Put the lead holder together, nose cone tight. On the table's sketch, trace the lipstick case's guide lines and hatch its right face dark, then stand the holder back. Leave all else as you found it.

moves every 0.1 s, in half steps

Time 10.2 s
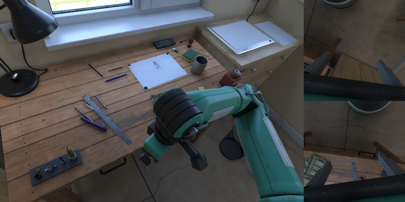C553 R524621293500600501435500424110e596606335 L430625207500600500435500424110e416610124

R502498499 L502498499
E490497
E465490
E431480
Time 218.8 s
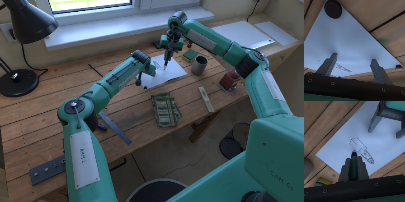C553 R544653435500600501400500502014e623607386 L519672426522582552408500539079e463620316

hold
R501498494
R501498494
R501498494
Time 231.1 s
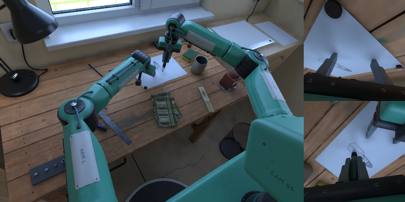C553 R542653431500600501400500502014e623608386 L519672426522582552408500539079e463620316

hold
hold
hold
hold
hold
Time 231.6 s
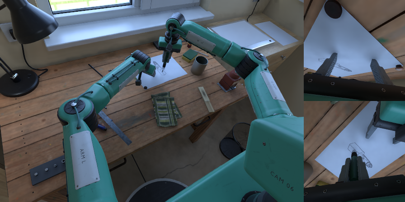C553 R542653431500600501400500502014e623608386 L519672426522582552408500539079e463620316

hold
hold
hold
hold
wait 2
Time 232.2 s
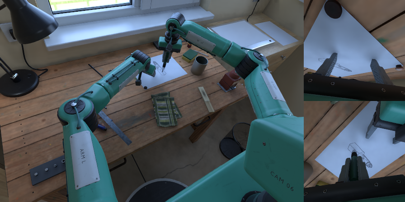C553 R542653431500600501400500502014e623608386 L519672426522582552408500538079e463620316

hold
hold
hold
hold
hold
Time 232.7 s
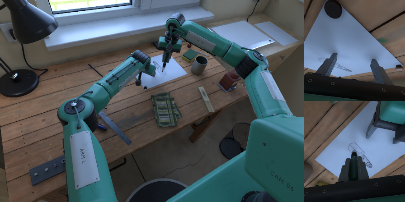C553 R542653431500600501400500502014e623608386 L519672426522582552408500538079e463620316

hold
hold
hold
hold
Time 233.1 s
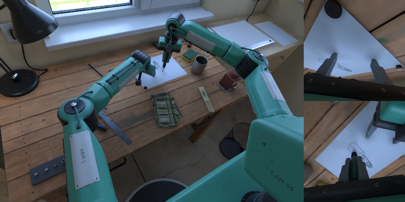C553 R542653431500600501400500502014e623608386 L519672426522582552408500538079e463620316

hold
hold
hold
hold
hold
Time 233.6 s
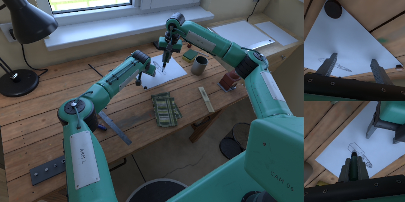C553 R542653431500600501400500502014e623608386 L519672426522582552408500538079e463620316

hold
hold
hold
hold
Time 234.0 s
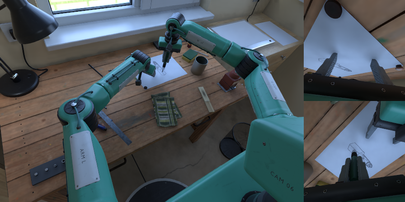C553 R542653431500600501400500502014e623608386 L519672426522582552408500538079e463620316

hold
hold
hold
hold
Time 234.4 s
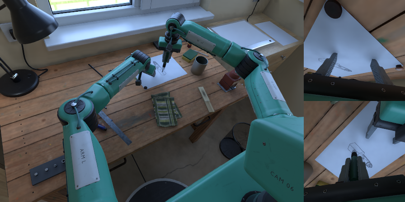C553 R542653431500600501400500502014e623608386 L519672426522582552408500538079e463620316

hold
hold
hold
hold
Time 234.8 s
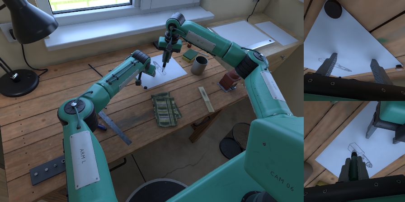C553 R542653431500600501400500502014e623608386 L519672426522582552408500538079e463620316

hold
hold
hold
hold
R501500494
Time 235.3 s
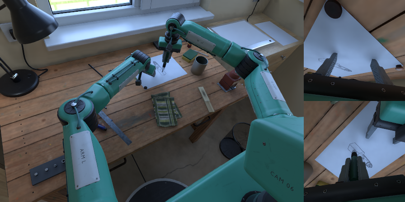C553 R542653431500600501400500502014e623608386 L519672426522582552408500538079e463620316

hold
R503500494
R503500494
R503500492
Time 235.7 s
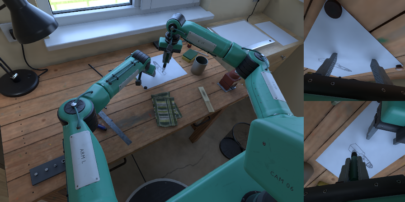C553 R542653430500600501400500502014e624608386 L519672426522582552408500538079e463620316

R503500492
R503500492
R503500492
R503500494
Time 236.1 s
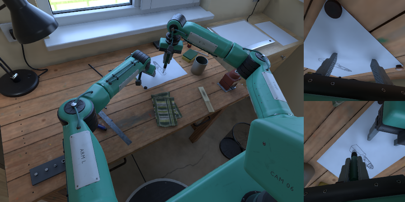C553 R543653429500600501400500502014e625608386 L519672426522582552408500538079e463620316

R503500492
R503500492
R503500492
R501500492
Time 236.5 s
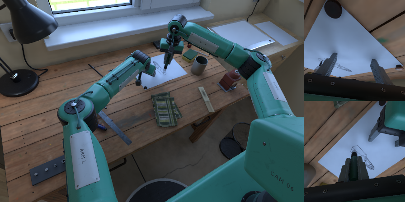C553 R543653428500600501400500502014e626608386 L519672426522582552408500538079e463620316

R501500492
R503502494
R503502494
R503502494
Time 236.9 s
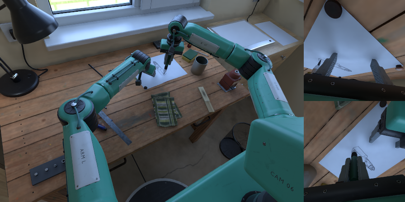C553 R544653427500600501400500502014e627608386 L519672426522582552408500538079e463620316

R503500492
hold
hold
R501500496
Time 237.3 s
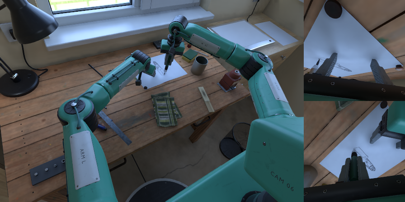C553 R544653426500600501400500502014e628608386 L519672426522582552408500539079e463620316

hold
hold
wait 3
R501500496
R503500496
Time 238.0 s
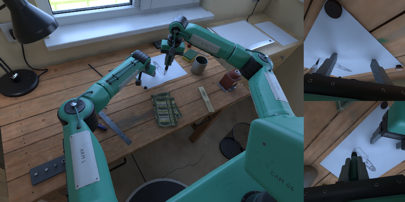C553 R545653426500600501400500502014e628608386 L519672426522582552408500539079e463620316

hold
hold
hold
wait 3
R498500500
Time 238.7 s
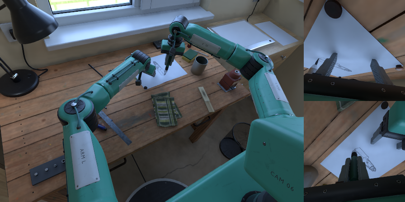C553 R545653426500600501400500502014e628608386 L519672426522582552408500539079e463620316

R498498500
R498496500
R498492500
R498490500
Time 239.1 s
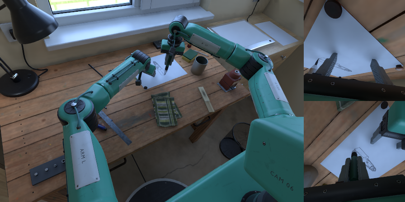C553 R545653426501600500400501502014e628608386 L519672426522582552408500539079e463620316

R498490498
hold
hold
hold
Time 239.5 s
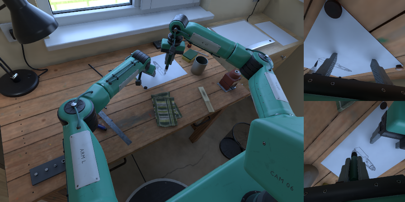C553 R545652426500600500400500502014e628608386 L519672426522582552408500539079e463620316

R497498504
R495496507
R490496513
R489496517
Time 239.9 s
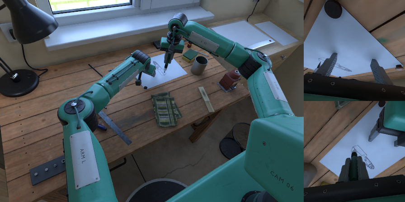C553 R543651428500600500400500502014e626607386 L519672426522582552408500538079e463620316

R489498519
R489496519
R489496519
R489498519
